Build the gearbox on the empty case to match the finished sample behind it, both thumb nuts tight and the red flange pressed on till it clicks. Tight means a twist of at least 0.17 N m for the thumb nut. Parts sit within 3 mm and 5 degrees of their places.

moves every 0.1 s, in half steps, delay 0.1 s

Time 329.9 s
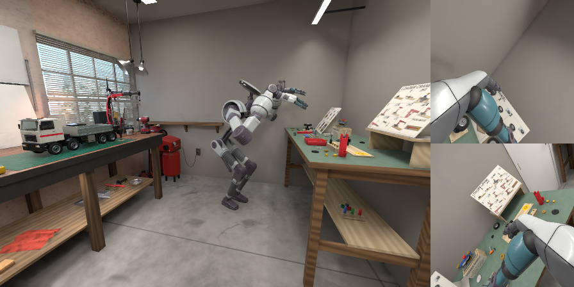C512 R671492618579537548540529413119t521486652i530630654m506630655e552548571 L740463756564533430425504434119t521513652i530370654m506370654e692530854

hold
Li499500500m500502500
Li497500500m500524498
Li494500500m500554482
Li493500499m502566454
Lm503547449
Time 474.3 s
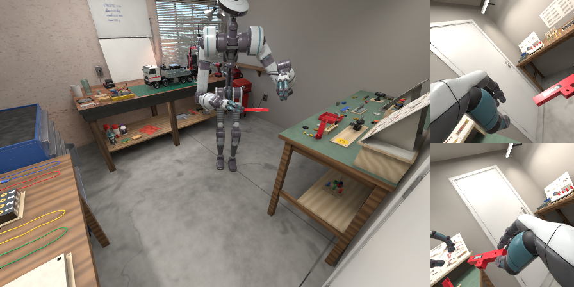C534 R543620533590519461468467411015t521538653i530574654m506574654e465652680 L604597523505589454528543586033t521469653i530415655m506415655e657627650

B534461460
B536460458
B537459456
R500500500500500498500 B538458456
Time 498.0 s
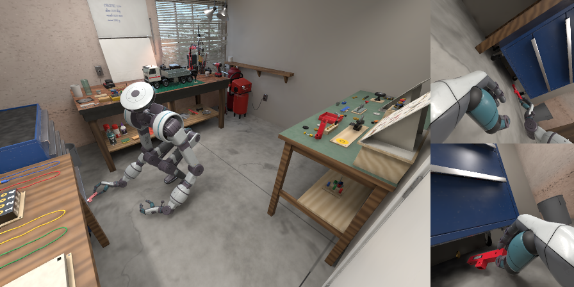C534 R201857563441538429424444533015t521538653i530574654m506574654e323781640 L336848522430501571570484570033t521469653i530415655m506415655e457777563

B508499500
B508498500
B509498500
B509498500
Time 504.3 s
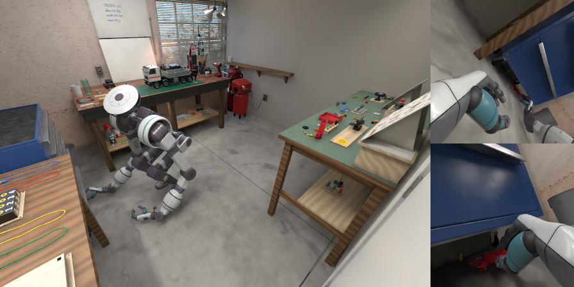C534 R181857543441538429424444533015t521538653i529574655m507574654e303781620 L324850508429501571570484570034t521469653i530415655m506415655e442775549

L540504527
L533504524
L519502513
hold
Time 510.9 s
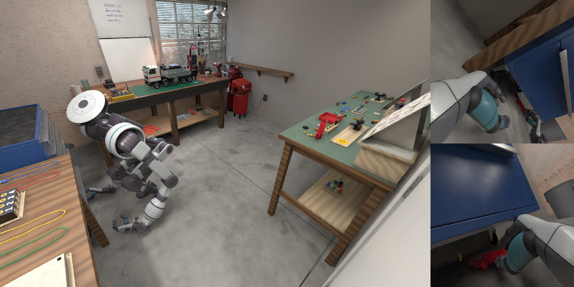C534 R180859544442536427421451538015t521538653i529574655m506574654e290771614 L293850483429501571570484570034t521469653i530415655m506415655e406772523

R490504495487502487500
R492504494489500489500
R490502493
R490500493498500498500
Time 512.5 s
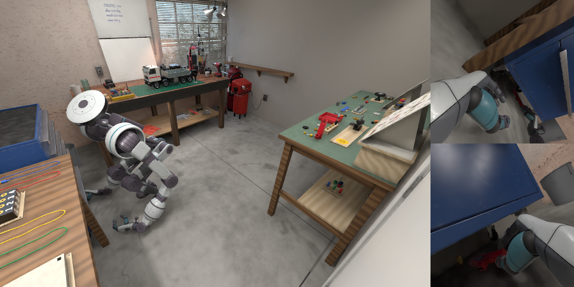C534 R172860538445534423417463543015t521538653i529574655m506574654e285773611 L293850483429501571570484570034t521469653i530415655m506415655e406772523

R490498493
R490500493
R490500493
R490500493
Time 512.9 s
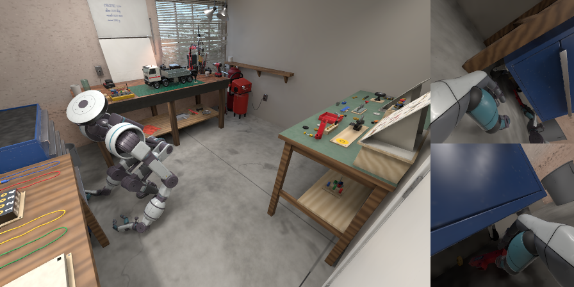C534 R170860536445534423417463543015t521538653i529574655m506574654e283774610 L293850483429501571570484570034t521469653i530415655m506415655e406772523

R491498491
R491498491
R490498493
R490500493
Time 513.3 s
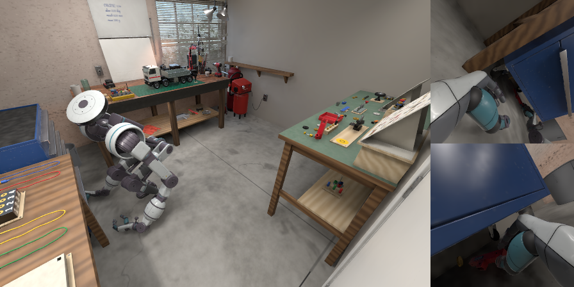C534 R168860535445534423417463543015t521538653i529574655m506574654e282774609 L293850483429501571570484570034t521469653i530415655m506415655e406772523

R492500494
R492500494
R492500494
R490500493
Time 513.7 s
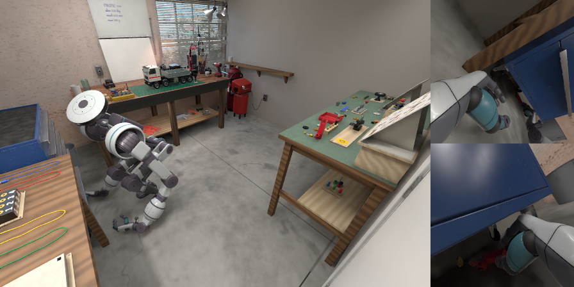C534 R166860533445534423417463543015t521538653i529574655m506574654e281775608 L293850483429501571570484570034t521469653i530415655m506415655e406772523

R490500493
R490498493
R491498491
R491498491
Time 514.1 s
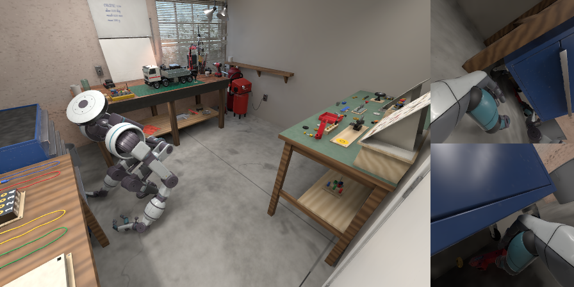C534 R165860532445534423417463543015t521538653i529574655m506574654e280775607 L293850483429501571570484570034t521469653i530415655m506415655e406772523

R490500493t506534487i500475489m500490496
R490500493
R490500493
R491498491
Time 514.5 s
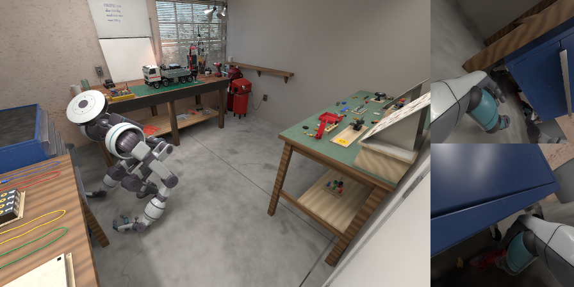C534 R162860531445534423417463543015t521538653i527574655m506574654e278776606 L293850483429501571570484570034t521469653i530415655m506415655e406772523

R492498494
R490498493
R490500493
R491500491
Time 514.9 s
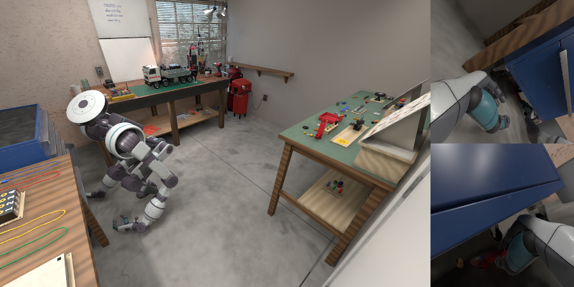C534 R161860529445534423417463543015t521538653i526574655m506573654e277776604 L293850483429501571570484570034t521469653i530415655m506415655e406772523

R492500494
R492500494
R490500493
R490498493
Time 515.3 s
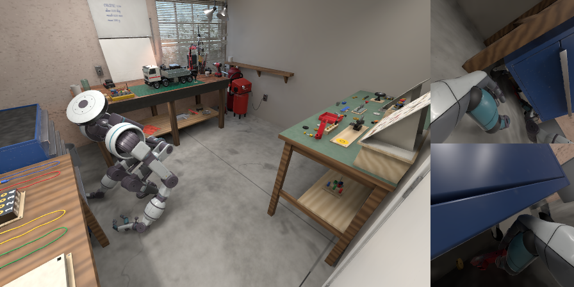C534 R159860528445534423417463543015t521538653i526574655m506573654e276777603 L293850483429501571570484570034t521469653i530415655m506415655e406772523

R494498496
R498498498t505534487i503474489
hold
hold
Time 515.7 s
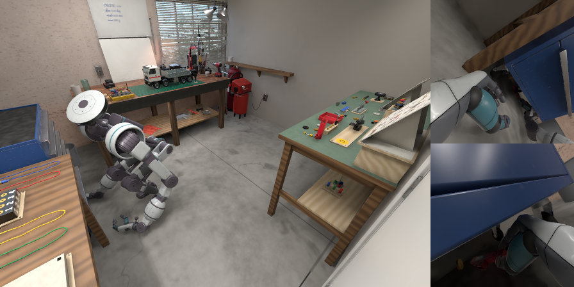C534 R158860527445534423417463543015t521538653i527574655m506573654e275777602 L293850483429501571570484570034t521469653i530415655m506415655e406772523

R498500500500498502500
R494500500502496504500t502528489i500491496m501481492
R488500499506492506500
R488500499506490506500i499494498m502479491
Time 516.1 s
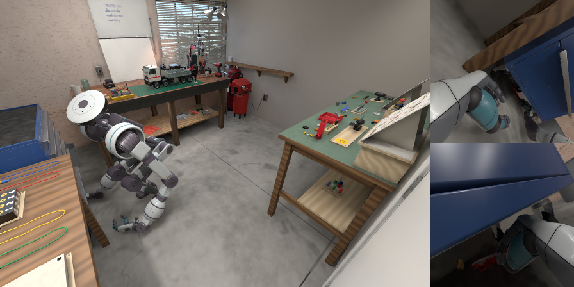C534 R157860527446533423417461541001t523547651i530559649m504578656e272777603 L293850483429501571570484570034t521469653i530415655m506415655e406772523

R488500499506490506500t501527489i499493498m503477490
R488500499506492506500
R488500499508492506500t500525490i500494498m502478491
R490500497508492504500t499519493i500499500m501483493
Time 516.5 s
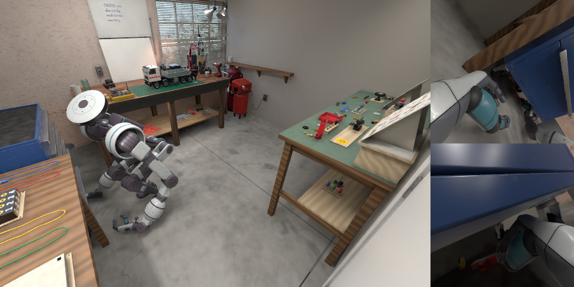C534 R154860526449534421417456534001t523547652i530558650m506579657e266776604 L293850483429501571570484570034t521469653i530415655m506415655e406772523

R488498497506492504500t498513496i500504502m501485494
R488498499506490506500t497509497i500506502m501486494
R488500499506490506500t497508497i500507502
R486498499506490506500t496507497i500504501
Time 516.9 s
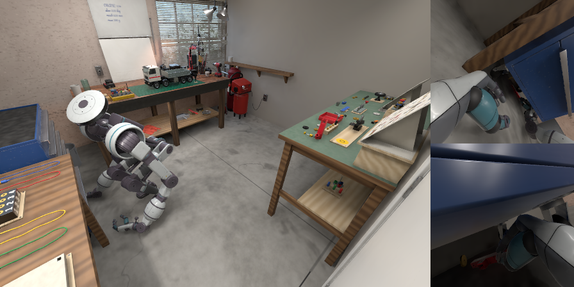C534 R153860526452535419417452528003t523547652i530561652m505578657e262776606 L293850483429501571570484570034t521469653i530415655m506415655e406772523

R490500497506494504500t497507498i499497499m502485494
Rt497511496i499493497m502484493
R500500500t498515495i499492497m502483493
Rt497517494i500495498m501483492
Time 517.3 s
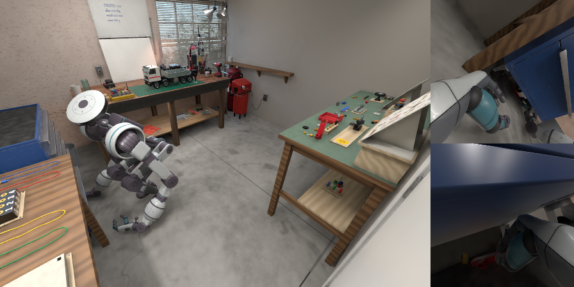C534 R151860525455537419418448522005t523544653i529562652m505577656e258775606 L293850483429501571570484570034t521469653i530415655m506415655e406772523

Rm501482492
R498500500t496515495i500499499m501483492
R494500496
R492500494t496513495i500501500
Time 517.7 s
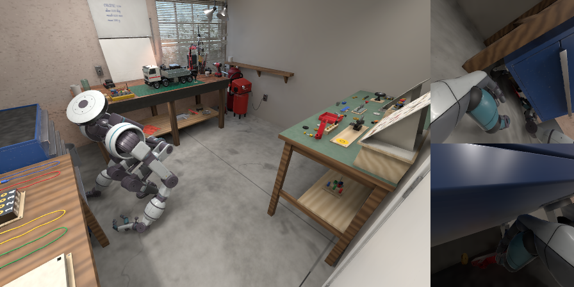C534 R151860526455537419417448522003t523545652i529559651m505576656e258775606 L293850483429501571570484570034t521469653i530415655m506415655e406772523

R491500491
R490500493
R491498491t495515495i500499500m502482492
R493500492t495517494i500498499m502481491
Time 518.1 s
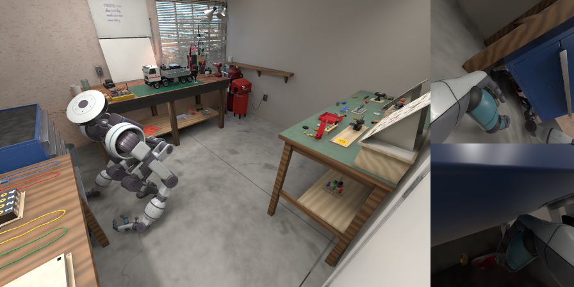C534 R149860524455536419418448522003t523545652i529560651m504576656e257775605 L293850483429501571570484570034t521469653i530415655m506415655e406772523

R491500491t496520492i500496498m502480490
R490500493t496523492i500495498m502479490
R490500493t496523491m502479489
R492500494m503478489
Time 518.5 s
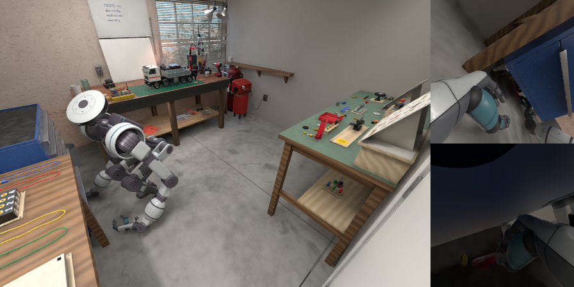C534 R147860522455536419418448522001t523546652i530558650m504576656e255776603 L293850483429501571570484570034t521469653i530415655m506415655e406772523

R490500493t495520492i500498499m503482491
R490500493t494518493i500499500
R491500491t494517493i499500500
R491500491t494516494i499501500m503482491
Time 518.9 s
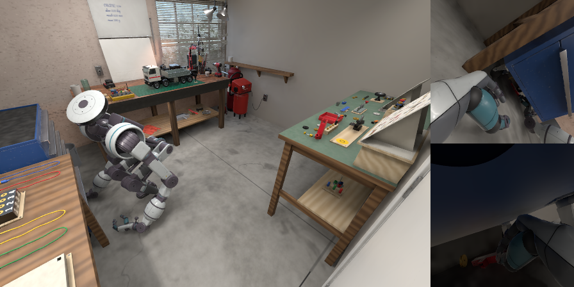C534 R145860521455536418418448522001t523546652i530558650m504577656e254776602 L293850483429501571570484570034t521469653i530415655m506415655e406772523

R490500493t494515494i500501500
R490500493
R492500494t494517494m502479490
R490498493t495519493i500499500m502477489
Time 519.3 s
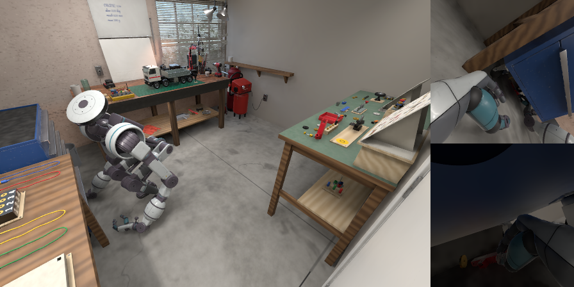C534 R143860520455536419417448522003t522545652i530559650m505577656e252776601 L293850483429501571570484570034t521469653i530415655m506415655e406772523

R490498493t495521492i500498499m501477488
R491498491
R491500491t495521492i500499500m501478489
R490500493t494519493i500501501m503478489
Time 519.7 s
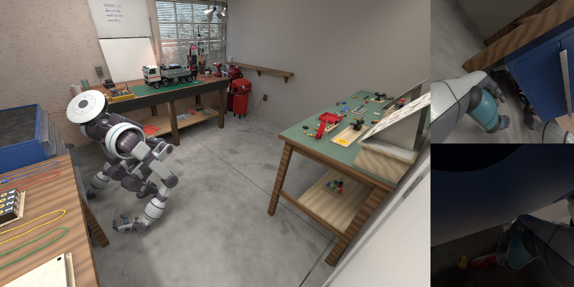C534 R142860518455536418417448522001t522545652i530558650m503577656e251777599 L293850483429501571570484570034t521469653i530415655m506415655e406772523

R490500495m503479490
R490500495t494518493m502480490
R490500493t494517494m503481491
R492500494t493516494i500502501
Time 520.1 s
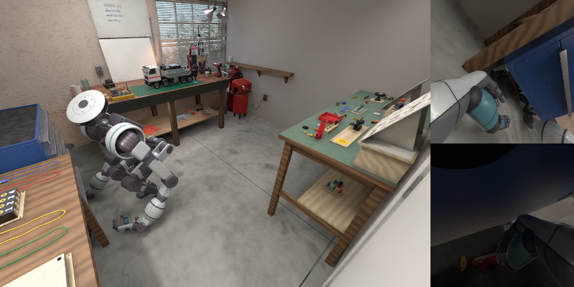C534 R140860517455536418417448522002t522545652i530559651m504577656e249777598 L293850483429501571570484570034t521469653i530415655m506415655e406772523

Rt493515494m503482491
Ri500502501m503482492
Rt493514495
Rt494514495i500496498m502483492
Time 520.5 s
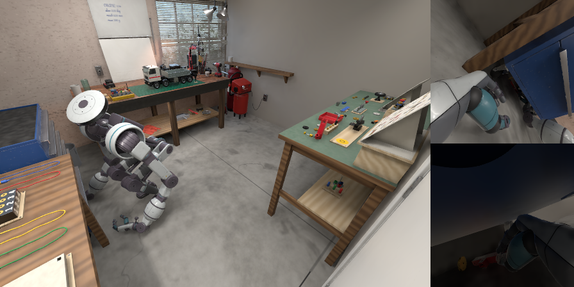C534 R139860516455536419417448522004t522545653i530560652m505577656e248777597 L293850483429501571570484570034t521469653i530415655m506415655e406772523

R498500498m501482492
R494500496
R492498494
R490500493t495516494m501481491
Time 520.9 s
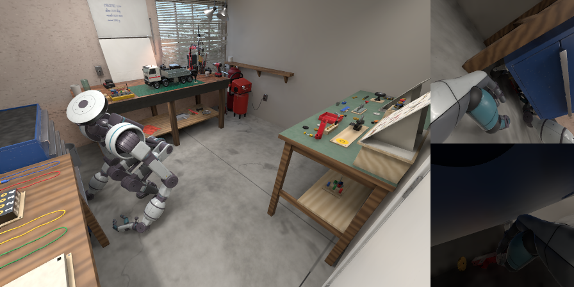C534 R138860515455536418417448523003t521544653i530557650m505577656e248777596 L293850483429501571570484570034t521469653i530415655m506415655e406772523

R490500493
R490500493
R492500494
R491500491
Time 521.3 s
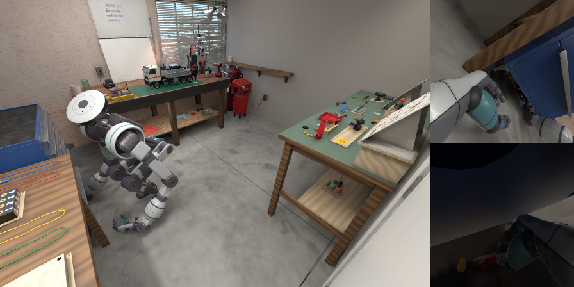C534 R136860514455536418417448522002t521544653i530557650m504577656e247777595 L293850483429501571570484570034t521469653i530415655m506415655e406772523

R491500491t494515494m502480490
R490498493
R492500496
R492500494t495517494i500499499
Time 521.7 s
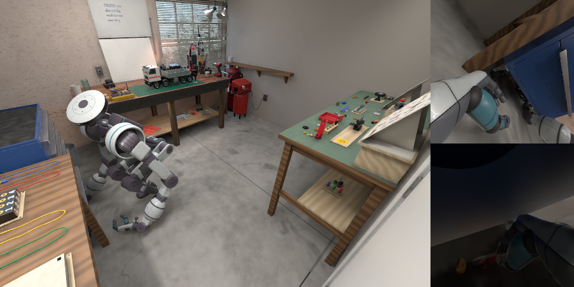C534 R134860513455536418417448522002t521544652i530557650m504576656e245777593 L293850483429501571570484570034t521469653i530415655m506415655e406772523

R493500492t495518493i500498498m503480490
R491500491t495519493i499498499m503479490
R491500491t495521492m503478489
R493500492t495522492i500497499
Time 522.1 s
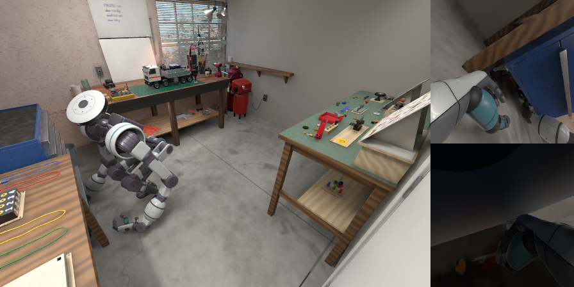C534 R133860511455537419417448522001t521544652i529556649m504576656e243777591 L293850483429501571570484570034t521469653i530415655m506415655e406772523

R495496490500500502500
R495496486t495521492
R499494484t495519493i500498499m504480490
R501494482
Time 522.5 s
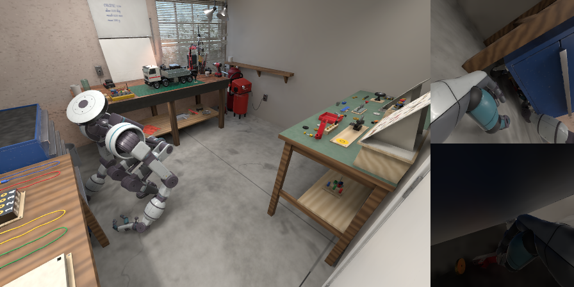C534 R132861510455537419418448522001t520544652i530555649m503576655e243777590 L293850483430501571570484570034t521469653i530415655m506415655e406772523

R503492482t495518494i499499500m502481491
R503490482t495519493i500502501
R503490484m500479490
Rt495518494m502481491
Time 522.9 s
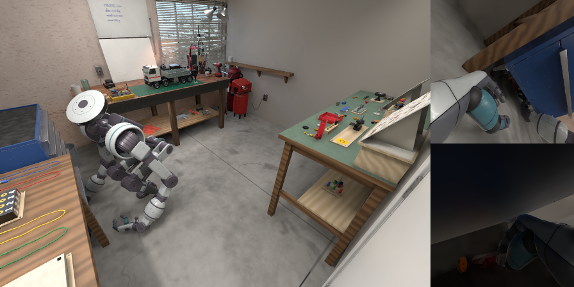C534 R133861509455537419418448522002t520543653i529555649m505577656e244778589 L293850483430501571570484570034t521469653i530415655m506415655e406772523

Rt495516494
hold
hold
R496490494
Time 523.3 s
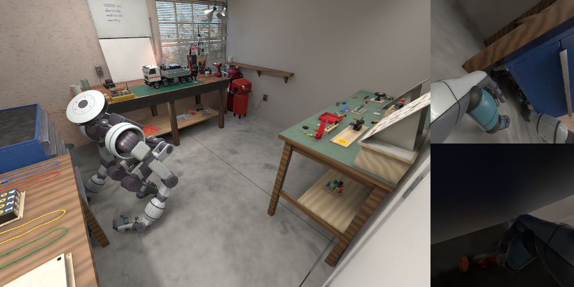C534 R134861508455537419418448522003t520543653i530556649m505576656e244778589 L293850483429501571570484570034t521469653i530415655m506415655e406772523

R498490496m502481491
R502490498t496517494
R502492500t496518494m502480491
R502494502t496519493i500498499
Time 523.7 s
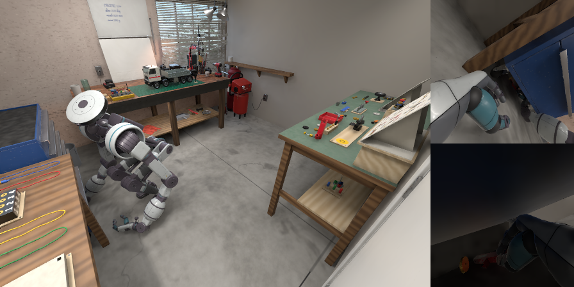C534 R134861508455536419418448522004t520542653i530557650m506576655e244778589 L293851483429501571570484570034t521469653i530415655m506415655e406772523

hold
hold
Rt497520493
hold
hold
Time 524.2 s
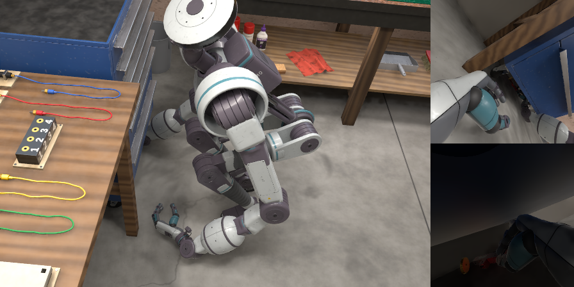C546 R365924664412536470454448572004t520542653i530556649m507576655e501842651 L465914539495501600599484505034t521469653i530415655m506415655e576836493

hold
R501500494
R501500492
R501500489
R501500489
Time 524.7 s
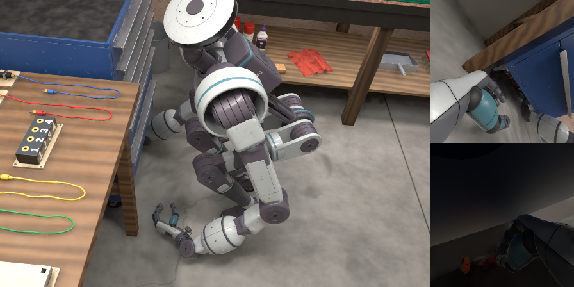C546 R365924663412536470454448572004t520542653i530556649m507576655e502842650 L465914539495501600599484505034t521469653i530415655m506415655e576836493

R502500486
R503500488
R505500491
R507500492
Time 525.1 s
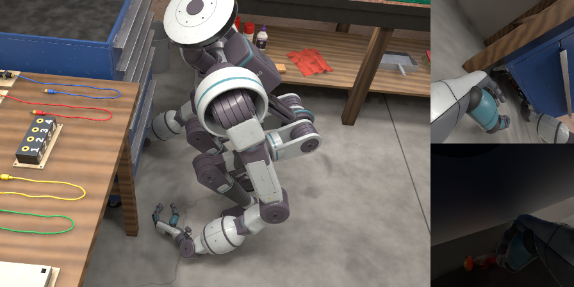C546 R366924661412536470454448572004t520542653i530556649m507576655e503842649 L465914539495501600599484505034t521469653i530415655m506415655e576836493

R508500491
R508498491
R509500492t498520493m500480490
R511500494
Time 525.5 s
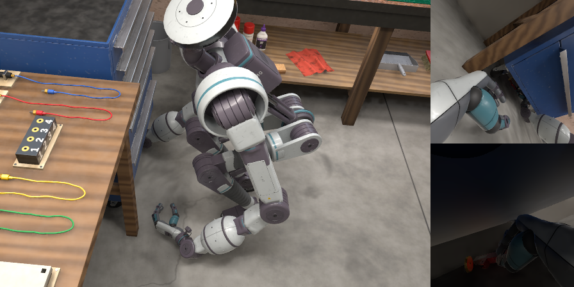C546 R367924659412536470454448572004t520542653i530556649m506576655e505843648 L465914539495501600599484505034t521469653i530415655m506415655e576836493

R509500492
R509500492
R509500492
R509500492
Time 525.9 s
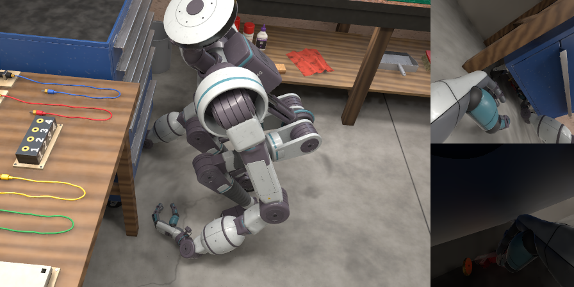C546 R369924658412536470454448572003t520542653i530556649m505575655e507843647 L465914539495501600599484505034t521469653i530415655m506415655e576836493

R509498492
R509500492
R509500492
R509500492
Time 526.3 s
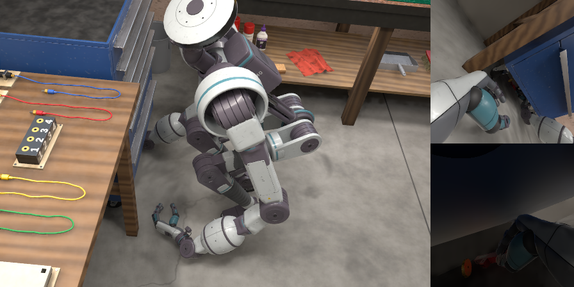C546 R371924656412536470454448572003t520542653i530556649m505575655e509843647 L465914539495501600599484505034t521469653i530415655m506415655e576836493

R509500492
R509500492
R509500492
R509500492
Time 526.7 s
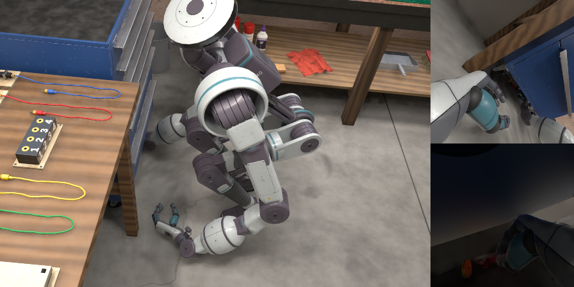C546 R373924655412536470454448572003t520542653i530556649m505575655e511843646 L465914539495501600599484505034t521469653i530415655m506415655e576836493

hold
hold
hold
hold
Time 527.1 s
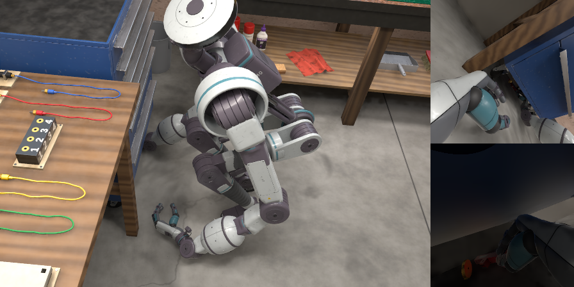C546 R374924654412536470454448572003t520542653i530556649m505575655e512843646 L465914539495501600599484505034t521469653i530415655m506415655e576836493

hold
hold
hold
hold
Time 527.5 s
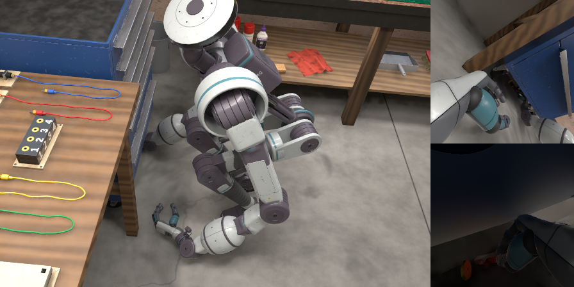C546 R374924654412536470454448572003t520542653i530556649m505575655e512843646 L465914539495501600599484505034t521469653i530415655m506415655e576836493

hold
R504500499
R507500497
R511500494
R511500494499500498500
R512502496
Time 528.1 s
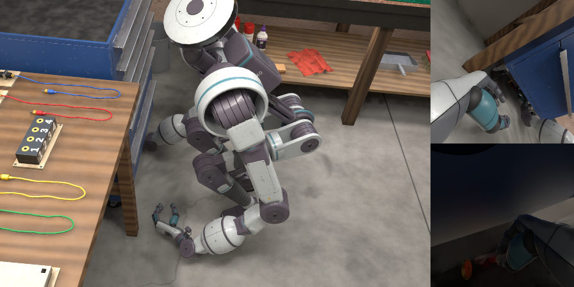C546 R375924653412536470454448572003t520542653i530556649m505575655e514843645 L465914539495501600599484505034t521469653i530415655m506415655e576836493

R512502496
R511500494
R511500494
R511500494
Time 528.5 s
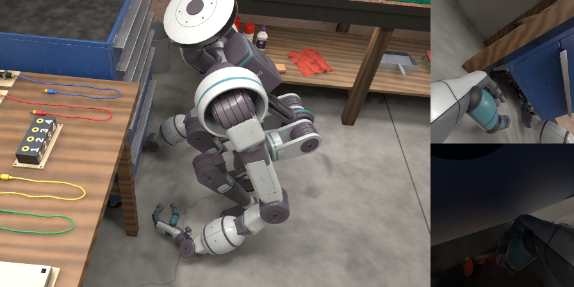C546 R377924652412537470454448572003t520542653i530556649m505575655e516843645 L465914539495501600599484505034t521469653i530415655m506415655e576836493

R511500494502498499500
R511500494
R512500496
R512500496499500498500
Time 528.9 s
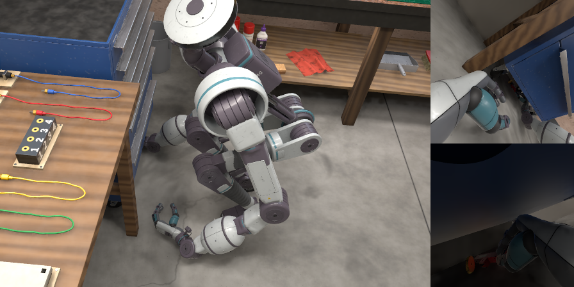C546 R379924651412537470453448572003t520542653i530556649m505575655e518843645 L465914539495501600599484505034t521469653i530415655m506415655e576836493

R510500497
R509500495
R511500494
R511500494
